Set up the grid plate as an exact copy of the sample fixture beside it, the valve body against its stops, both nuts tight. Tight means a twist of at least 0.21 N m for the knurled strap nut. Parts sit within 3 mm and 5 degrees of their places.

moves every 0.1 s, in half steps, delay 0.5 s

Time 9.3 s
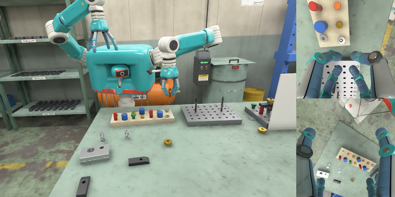C521 R445514471500600500597500478126t500427623i572500623m500572623r428500623e385494493 L516567445502600500428501569029t500522624i521500623m500479623r479500623e576507483

L486500500
hold
L500498502
hold
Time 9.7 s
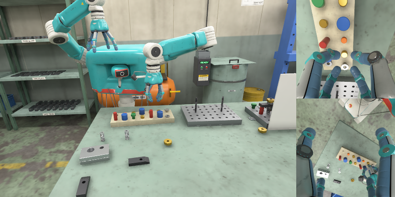C521 R445514471500600500597500478126t500427623i572500623m500572623r428500623e385494493 L502571443501600500424500565030t500522623i522500623m500478623r478500623e566508473

L500498502t500496500i496500500m500504500r504500500
L502508500498498500500t500494498i491500497m500509497r509500497
L502522498498496500500t500497500i497500500m500503500r503500500
L502532500500494500500t500493497i490500496m500510496r510500496
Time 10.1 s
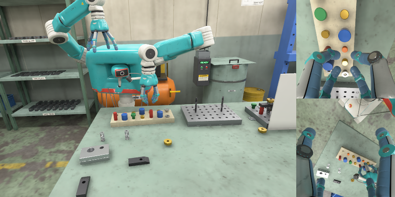C521 R445514471500600500597500478126t500427623i572500623m500572623r428500623e385493493 L500572442500600500424500565030t500522623i522500623m500478623r478500623e565508472

L500536500500494500500t500502501i502500501m500498501r498500501
L500534502t500502501
L500528502
L500524502
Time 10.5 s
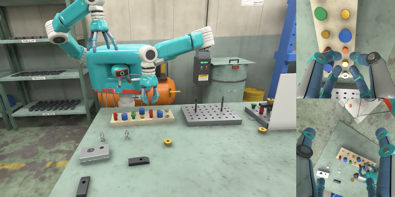C521 R445514471500600500597500478126t500427623i572500623m500572623r428500623e385493493 L500576442500600500423501564020t500517622i517500622m500483622r483500622e565509471

L500518502
L502510502
hold
L500496502
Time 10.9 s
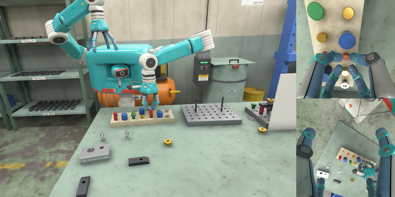C521 R445514471500600500597500478126t500427623i572500623m500572623r428500623e385493493 L500583442500600500421500562021t500518623i517500623m500483623r483500623e565512470

hold
Lt500496500i497500500m500503500r503500500
Lt500495500i496500500m500504500r504500500
Lt500495500i496500500m500504500r504500500
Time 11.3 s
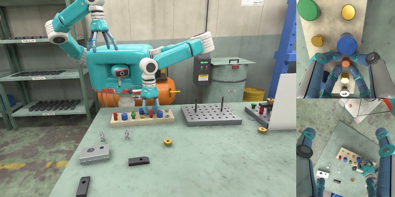C521 R445514471500600500597500478126t500427623i572500623m500572623r428500623e385493493 L500586442500600500421500562023t500518623i518500623m500482623r482500623e565513469

Lt500495500i495500500m500505500r505500500
Lt500495500i495500500m500505500r505500500
Lt500497500i495500500m500503500r505500500
Lt500497498i496500498m500505498r504500498
Lt500491494i488500492m500514492r512500492
Lt500486491i480500487m500521487r520500487
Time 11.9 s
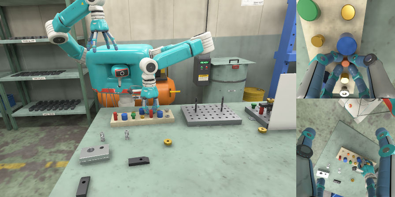C521 R445514471500600500597500478126t500427623i572500623m500572623r428500623e385493493 L500586442500600500422500562013t500513623i514500623m500486623r486500623e564513469

Lt500485491i478500486m500523485r521500486
Li479500487
Lm500522486
Li480500487
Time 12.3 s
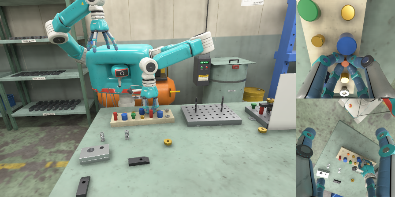C521 R445514471500600500597500478126t500427623i572500623m500572623r428500623e385493493 L500586442500600500422500562011t500512623i512500624m500487624r488500624e564513469

hold
L500488500
L500482500
L500478500
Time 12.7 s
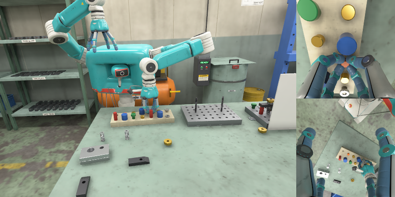C521 R445514471500600500597500478126t500427623i572500623m500572623r428500623e385493493 L500586442500600500422500562009t500510622i511500622m500488623r489500622e564513469

L500476500
L500474500
L502472502
L502466502
L500462504e500480508
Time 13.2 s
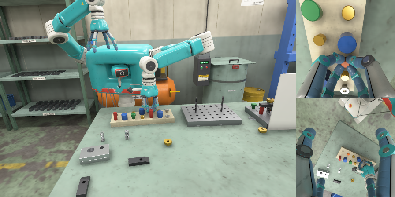C521 R445514471500600500597500478126t500427623i572500623m500572623r428500623e385493493 L500583442500600500422500562009t500510622i511500622m500488623r489500622e565512470

L500466502
L500472502
L500484500
hold
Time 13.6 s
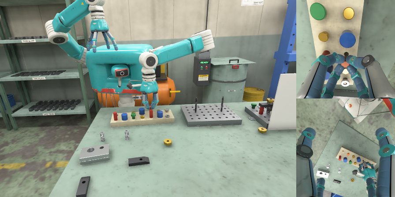C521 R445514471500600500597500478126t500427623i572500623m500572623r428500623e385493493 L500578442500600500422500562009t500510622i511500622m500488623r489500622e565510471

L500496502
hold
hold
hold
